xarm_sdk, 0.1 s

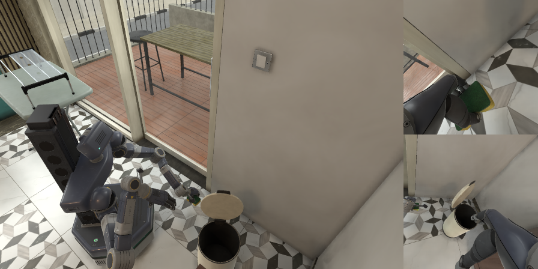R 358 -235 654, 0 0 -100, 100 0 0, 96, tips 15 -12 123, 21 106 124, 4 106 125, -13 107 122, -28 104 102. L 553 124 123, 0 0 -100, -80 -60 0, 44, tips 16 -15 125, 21 -74 126, 4 -74 125, -13 -70 122, -28 -71 109. Camera 458 -902 1702, 10 74 -66, 99 -12 2
right.set_servo_cartesian([357.9, -234.7, 654.4, -179.9, -0.1, 90.0])
right.set_gripper_position(850)
right.move_thumb(14.9, -12.0, 123.1)
right.move_index(21.1, 105.6, 124.2)
right.move_middle(3.9, 106.3, 125.3)
right.move_ring(-12.6, 106.7, 121.6)
right.move_little(-28.2, 104.3, 102.2)
left.set_servo_cartesian([552.9, 123.6, 122.6, 179.9, 0.1, -53.0])
left.set_gripper_position(389)
left.move_thumb(15.9, -15.2, 125.1)
left.move_index(20.6, -74.3, 125.8)
left.move_middle(4.0, -74.0, 125.4)
left.move_ring(-13.1, -70.5, 122.0)
left.move_little(-27.7, -70.9, 109.3)

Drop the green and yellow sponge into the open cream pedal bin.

right.set_servo_cartesian([357.8, -234.7, 654.5, -180.0, -0.1, 90.0])
left.set_servo_cartesian([550.0, 111.9, 128.0, 180.9, -0.2, -54.5])
left.set_gripper_position(257)
left.move_thumb(15.1, -20.9, 124.8)
left.move_index(20.6, -71.5, 125.6)
left.move_middle(4.1, -72.1, 124.9)
left.move_ring(-12.9, -68.7, 121.7)
left.move_little(-27.9, -70.7, 109.3)
